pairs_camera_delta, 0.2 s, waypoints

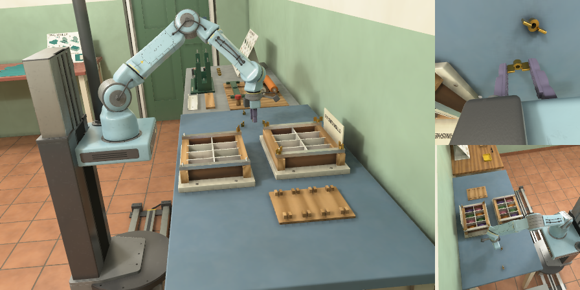R 155 -108 1666, 7 92 38, -16 -37 92, 33. Base. Camera 603, -7 -92 -39

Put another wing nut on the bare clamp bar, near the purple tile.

position x=-3 y=-14 z=-21 rotation rx=-0.2 ry=-2.3 rz=-1.0 grip=-32 | base forward=+0 left=+0 turn_left=+0.0
